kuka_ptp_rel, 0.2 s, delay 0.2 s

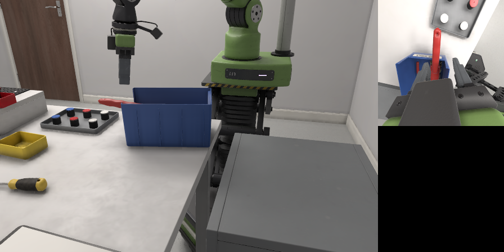R joints 35 45 3 83 9 46 22, 422 -297 163, 4 -11 -99, -88 -47 2, 53. Torso joints 180. Camera 1198 106 380, -88 -24 -40, -26 97 -1

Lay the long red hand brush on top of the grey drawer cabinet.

PTP_REL {A1 -0.01, A2 2.40, A3 0.99, A4 -1.95, A5 1.74, A6 -0.68, A7 5.00}
GRIP(46.8)
